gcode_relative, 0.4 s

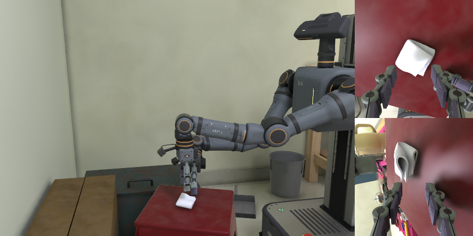R 599 20 466, 20 81 -55, -13 -53 -84, 36. L 649 89 519, 0 0 -100, 0 -100 0, 54. Camera 849 1176 1007, -16 -96 -21, -99 16 -2

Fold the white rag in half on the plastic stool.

T1 G91 G1 X6.2 Y-27.6 Z9.3 A0.4 B0.1 C3.0 S51.5
